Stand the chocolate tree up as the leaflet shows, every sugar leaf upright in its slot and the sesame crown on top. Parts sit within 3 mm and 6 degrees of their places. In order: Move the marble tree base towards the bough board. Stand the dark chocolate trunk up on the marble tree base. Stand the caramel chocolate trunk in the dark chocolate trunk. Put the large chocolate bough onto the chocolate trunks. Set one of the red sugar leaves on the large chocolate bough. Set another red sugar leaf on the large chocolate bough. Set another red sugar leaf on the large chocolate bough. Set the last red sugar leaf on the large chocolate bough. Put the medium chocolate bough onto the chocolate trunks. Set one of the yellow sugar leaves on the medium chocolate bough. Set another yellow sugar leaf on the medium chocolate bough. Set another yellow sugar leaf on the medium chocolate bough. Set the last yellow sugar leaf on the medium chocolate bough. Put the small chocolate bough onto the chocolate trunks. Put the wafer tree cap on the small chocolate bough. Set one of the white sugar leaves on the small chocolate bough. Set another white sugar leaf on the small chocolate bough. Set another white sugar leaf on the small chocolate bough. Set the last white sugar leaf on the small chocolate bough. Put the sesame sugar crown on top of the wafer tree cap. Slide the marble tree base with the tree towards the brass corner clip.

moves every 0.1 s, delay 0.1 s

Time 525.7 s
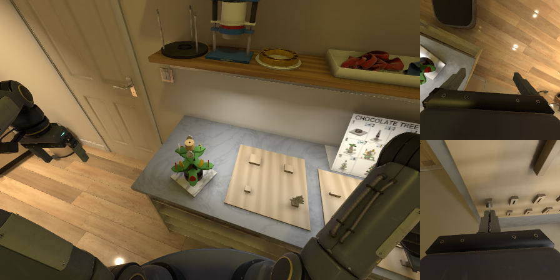C545 R676672277554582481533500594002e599561298 L384610337500600500400500497110e422540269

R500493499
R500494499
R500494499
R500494499
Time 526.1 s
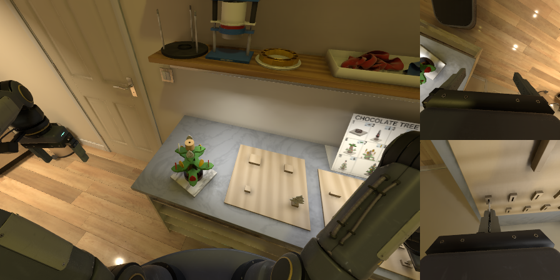C545 R676670277554582481533500594002e598559297 L384610337500600500400500497110e422540269

R500494499
R500496499
R500497499
hold
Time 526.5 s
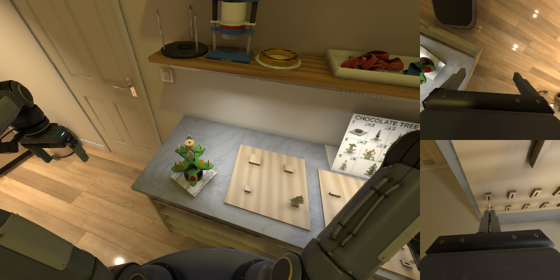C545 R676668277554582481533500594002e597558296 L384610337500600500400500497110e422540269

hold
R497494505500499500500
R493486513500498500500
R490477522500497500500
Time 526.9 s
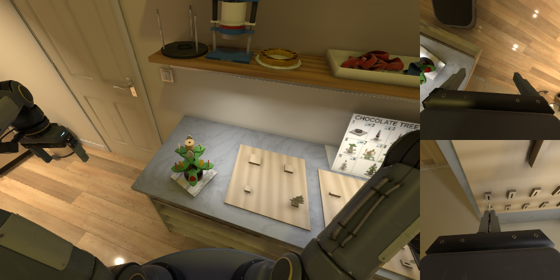C545 R675666279554582481532500595002e594556295 L384610337500600500400500497110e422540269

R487472528500495500500e477480489
R483472531500493500500
R480477530500492500500
R476484533500489500500
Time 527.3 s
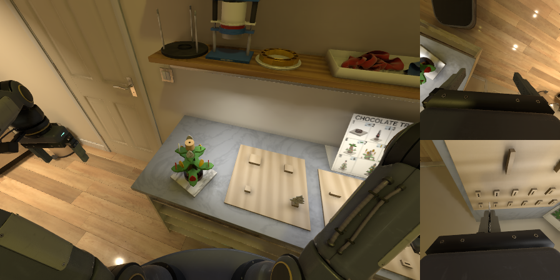C545 R669655291555582486524500597002e584547291 L384610337500600500400500497110e422540269

R473489534500488500500
R471492534500487500500
R470492534500487500500
R469491535500486500500
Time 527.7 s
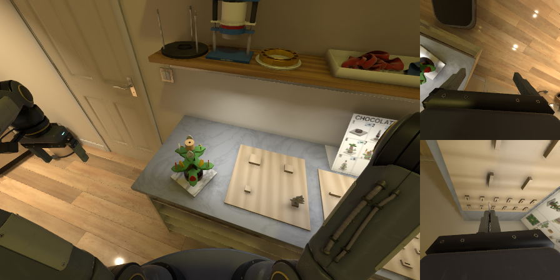C545 R657651306557582496506500600002e574543289 L384610337500600500400500497110e422540269

R470491534500487500500
R471491535501487500500
R471491535500486500500
R471490534500486500500
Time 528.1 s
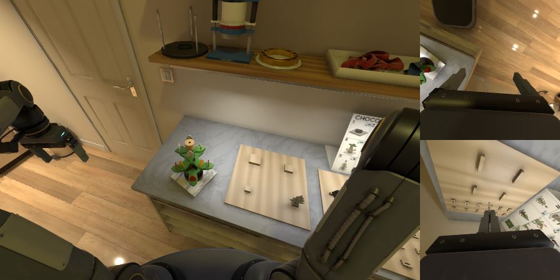C545 R644647321557582508486500599002e567540286 L384610336500600500400500497110e422540269

R470490535500486500500
R470490536500487500500
R470490536500487500500
R469491536501486500500
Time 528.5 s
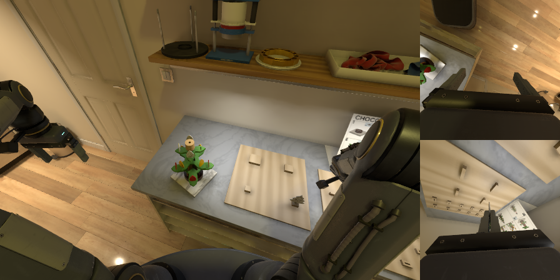C545 R633643334555582517469501595002e564539284 L384610336500600500400500497110e422540269

R468492536501486500500e500499496
R469491534500487500500
R470490532500487500500
R466490526500486501500
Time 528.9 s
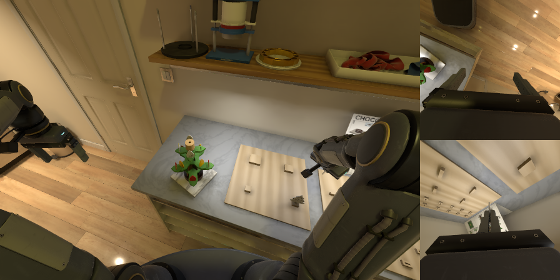C545 R618639352550582529449501586002e563538282 L384610336500600500400500497110e422540269

R463490519500485501500
R459489513501484500500
R457489508500484500500
R455488506500484500500
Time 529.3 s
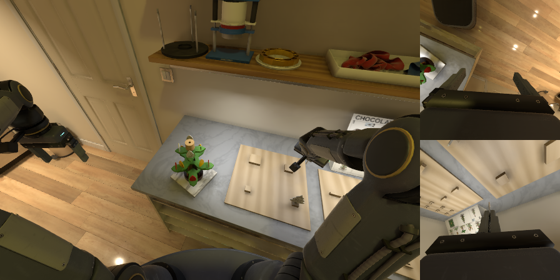C545 R604635359543582538433500574002e563537278 L384610336500600500400500497110e422540269

R456487506500485500500
R454488507500484500500
R453489506500484500500
R454489505500485500500
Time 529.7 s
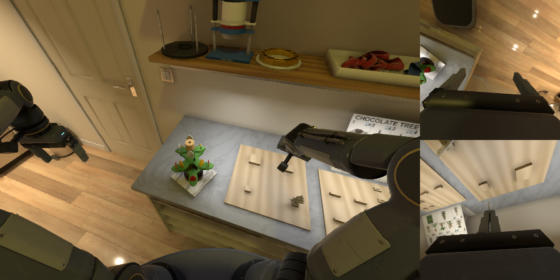C545 R582630363532582548416501554002e565536271 L384610336500600500400500497110e422540269

R454488506500484501500
R453487506500484501500
R455488505500484500500
R455487504500484500500
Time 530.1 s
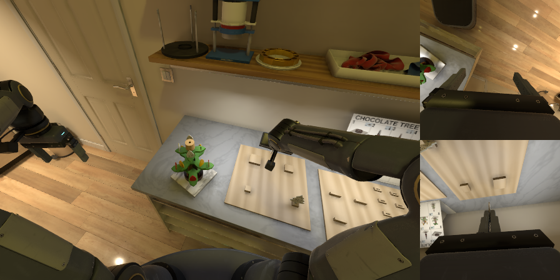C545 R562625365520582554406501534002e566535269 L384610336500600500400500497110e422540269

R455487504500485501500
R455488503500487501500
R454491503500488500500
R453491503501490500500
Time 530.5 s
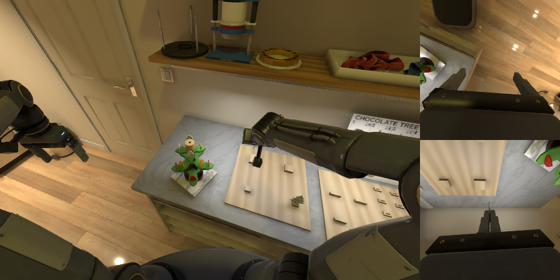C545 R542620367508582557401501513002e563535270 L384610336500600500400500497110e422540269

R455491502500491500500
R455491501500491501500
R454491501500491501500
R454491502500491500500
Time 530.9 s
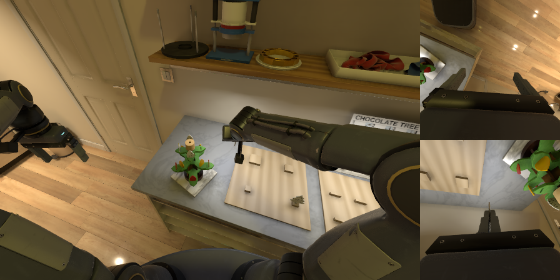C545 R522616369500582557400501499002e557535273 L384610336500600500400500497110e422540269

R455492502500492500500
R455495501
R456499499
R464506499
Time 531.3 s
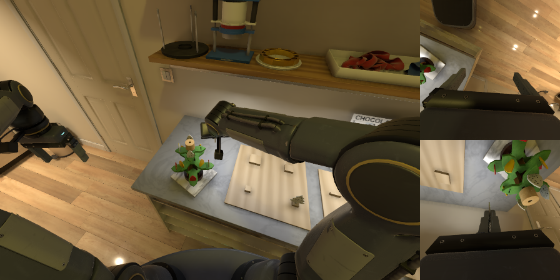C545 R505614369495582557400501491002e549536276 L384610336500600500400500497110e422540269

R472512500
R487510500
R496503499
hold
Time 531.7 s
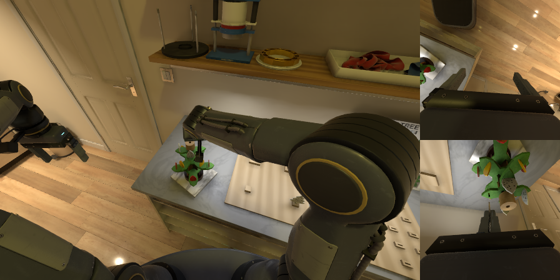C545 R493618370495582557400501491002e540538279 L385610336500600500400500497110e423540268

hold
hold
hold
R503499499
hold
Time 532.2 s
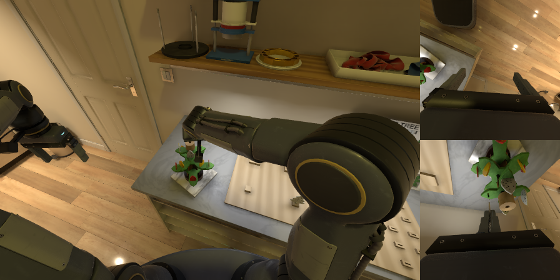C545 R493617370495582557400501491002e540538279 L385610336500600500400500497110e422540269

hold
hold
R501506499e494500499
R501511499
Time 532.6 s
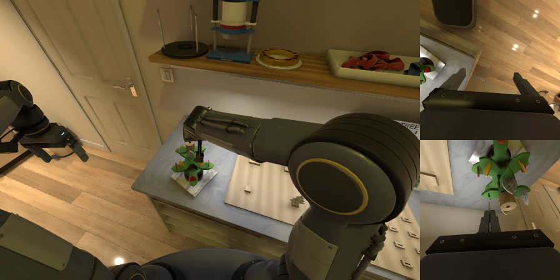C545 R493618370495582557400500491002e539538279 L385610336500600500400500497110e422540269

R501509499
hold
hold
R501499499
hold
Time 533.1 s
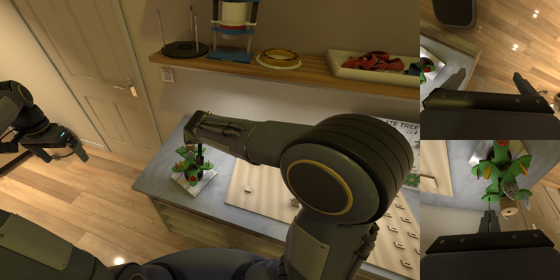C545 R493621370495582557400501491002e538538279 L385610336500600500400500497110e422540269

R501500499
R501501499
R501502499501499500500
R501502498
R501502498500499500500
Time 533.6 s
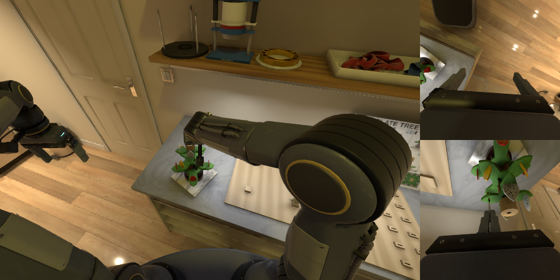C545 R493622369495582558401501490002e537538279 L385610336500600500400500497110e422540269

R501503498
hold
R501501499
hold
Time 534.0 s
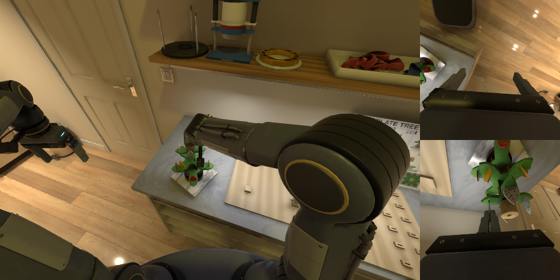C545 R493623369494582557401501489002e537538280 L385610336500600500400500497110e422540269

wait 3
R502500499
hold
R502501499
hold
R501501499
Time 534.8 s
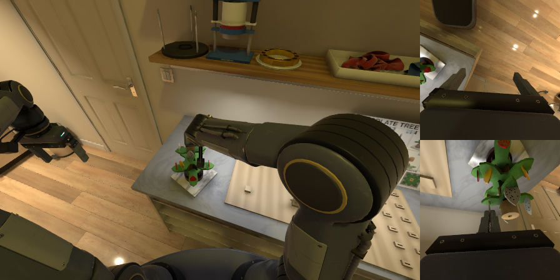C545 R493624369494582557401501489002e537538280 L385610336500600500400500497110e422540269

R501502499
hold
R502501498
R501502498
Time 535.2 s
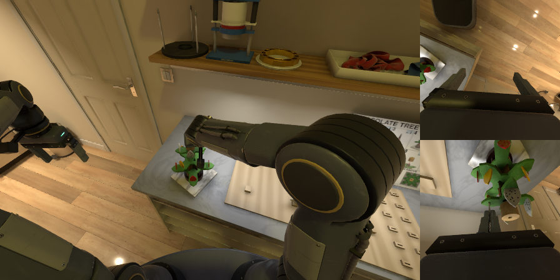C545 R493625369494582557401501489002e537538280 L385610336500600500400500497110e422540269

R501502499
hold
R501501499
R501501499
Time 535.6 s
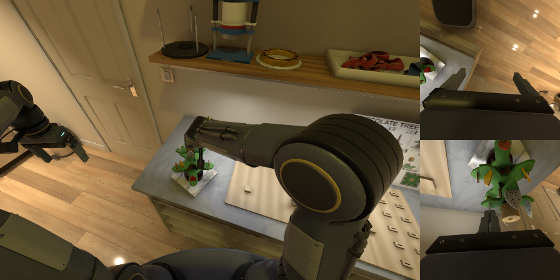C545 R493625369494582557401501489002e536539280 L385610336500600500400500497110e422540269

R501501499
R501501499
hold
hold
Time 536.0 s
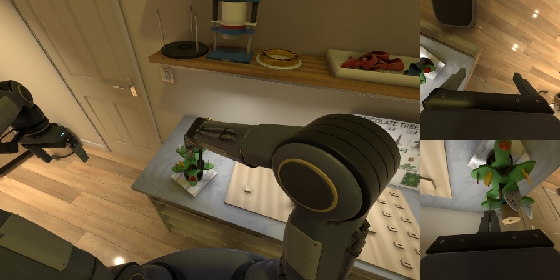C545 R493626369494582557401501489002e536539280 L385610336500600500400500497110e422540269

hold
R501499499500500500508
hold
hold
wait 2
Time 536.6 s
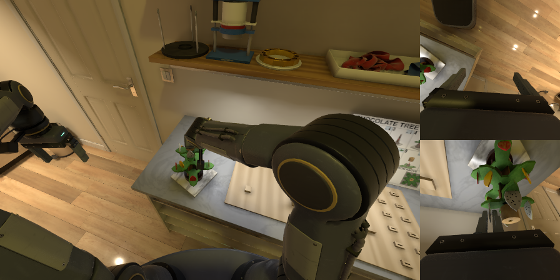C545 R493626369494582557401501489010e536539280 L385610336500600500400500497110e422540269

hold
R501496499
R501492499
R501488499
R501485499
R501482499
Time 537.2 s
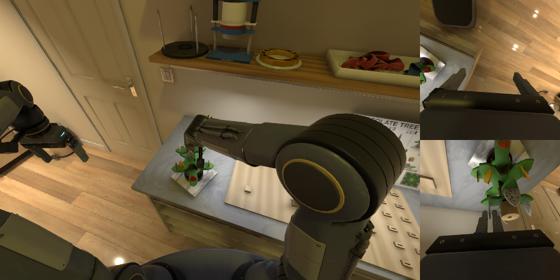C545 R493623369495582557401501489010e538538279 L385610336500600500400500497110e422540269

R501482499
R504485498
R508487499
R513490499
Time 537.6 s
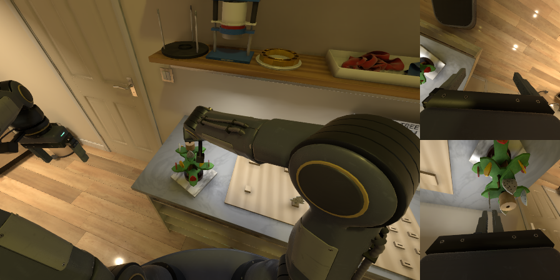C545 R494616369494582557401501489010e542537278 L385610336500600500400500497110e422540269

R515493499
R513494500
R508496500
R504498499
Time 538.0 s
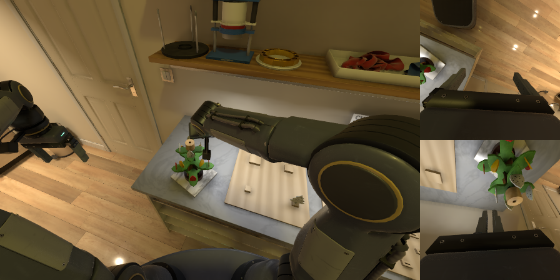C545 R498613370494582557401501489010e545536277 L385610336500600500400500497110e422540269

hold
hold
R506501500500497500500
R511504502500494500500
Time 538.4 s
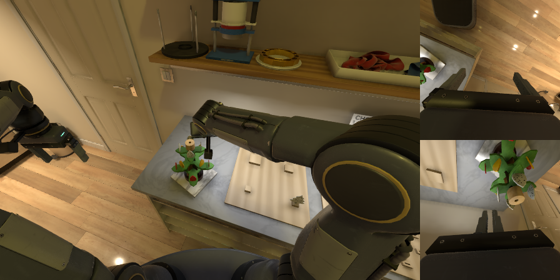C545 R499613370494582557401501489010e546536277 L385610336500600500400500497110e422540269

R519507504500491501500
R523508505500488501500
R526509506500486500500
R526508506500485500500
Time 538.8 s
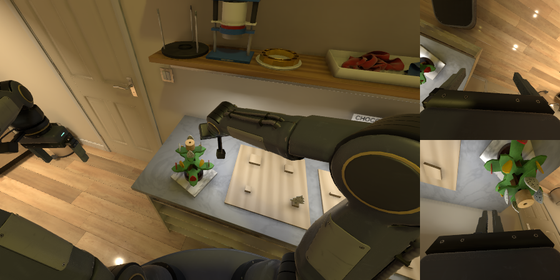C545 R507616372485582556403500474010e556537279 L385610336500600500400500497110e422540269

R525509506500486500500
R525509506500486500500
R525509505500486500500
R525509505500486500518
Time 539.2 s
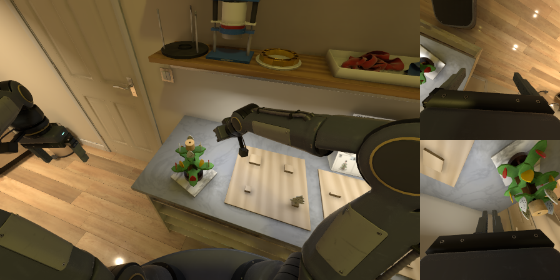C545 R516620375476582552410501457010e564538282 L384610336500600500400500497110e422540269

R525509505500486500500
R527508504500487500500
R531510497501488500500
R533511490501489500500
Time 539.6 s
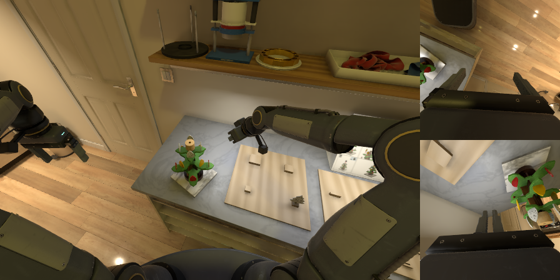C545 R528625377465582545422500438015e576542285 L384610336500600500400500497110e422540269

R534512485500489500500
R534512484500489500500
R534511485500490500500
R534511485500490500500
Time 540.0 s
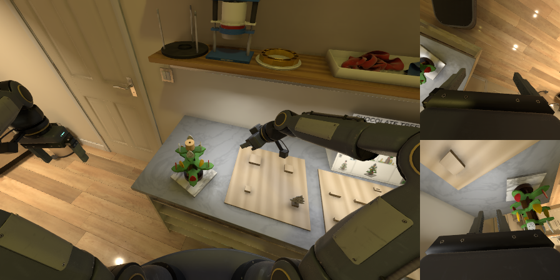C545 R542630372458582540432501427028e584544281 L384610336500600500400500497110e422540269

R534512485500489500500
R533512485500489500500
R534512485500490500500
R533512486500490500500
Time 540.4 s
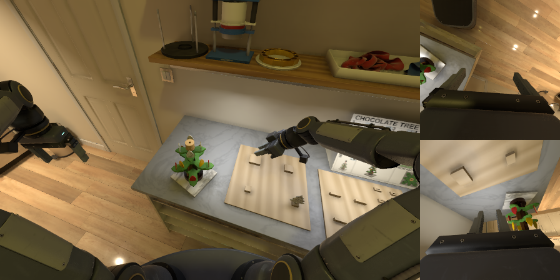C545 R557635366452582533444500417028e589546280 L384610336500600500400500497110e422540269

R533512485500490499500
R532512485499490499500
R533512483500491500500
R532511480500492500500
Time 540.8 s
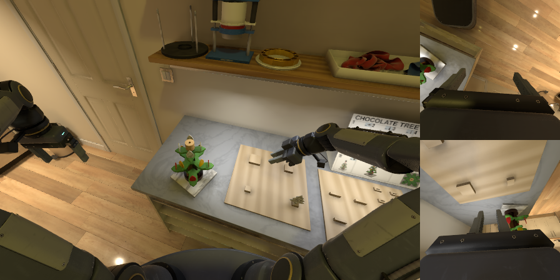C545 R571640360449582525457500410028e594548281 L384610336500600500400500497110e422540269

R529508475500495500500
R525506472500497500500
R523505470500498500500
R523505469500498500500
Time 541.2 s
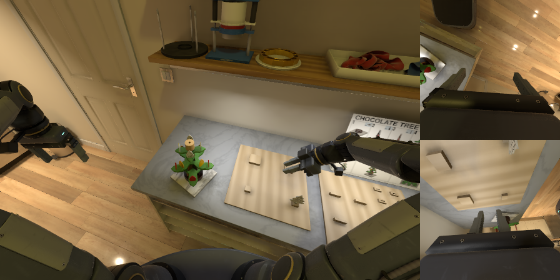C545 R582644350447582522463501407028e596548277 L384610336500600500400500497110e422540269

R523505468500498500500
R522506469499498500500
R520510471
R516516476500499499500
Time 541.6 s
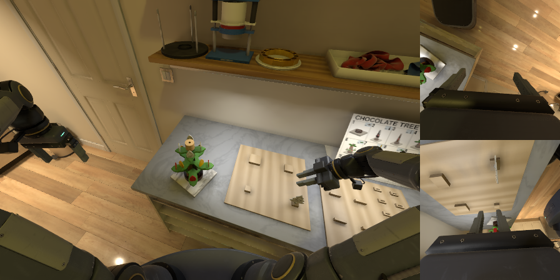C545 R591646338446582520465500406028e596547273 L384610336500600500400500497110e422540269

R510526484
R504532492500499500500
R501527497
R500517499
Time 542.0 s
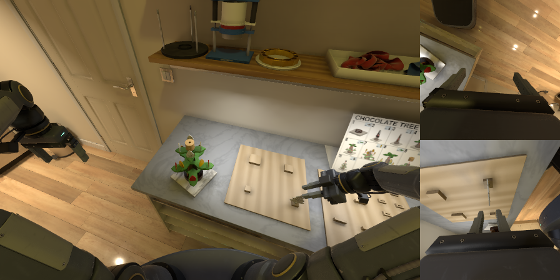C545 R596658331446582519467500406028e601552276 L384610337500600500400500497110e422540269

R500508499
hold
hold
hold
